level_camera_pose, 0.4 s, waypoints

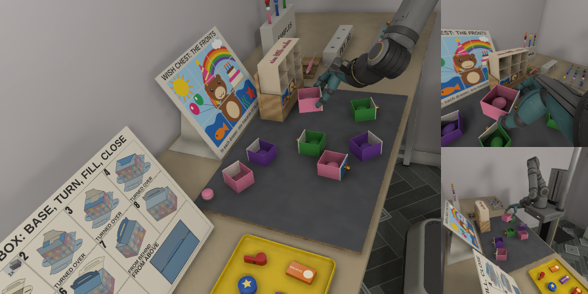R 143 531 833, -64 76 6, 9 0 100, 48, tips 13 8 104, 18 68 105, 4 68 105. Base. Camera 677, -12 61 79, 98 19 0
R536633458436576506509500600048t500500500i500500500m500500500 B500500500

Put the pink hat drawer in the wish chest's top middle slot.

R541626499443577530545499589033t501510499i500494499m500496499
